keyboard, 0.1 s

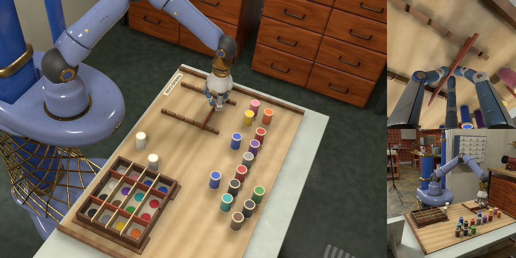R 148 1126 1108, 0 100 0, 90 0 -43, 12, tips 0 -15 147, 12 7 147, -12 7 147. Base. Camera 1172, 4 75 66, 100 -6 0

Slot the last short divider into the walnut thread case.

> x11 thumb 0 2 0 index -2 -1 -1 middle 1 -1 -1
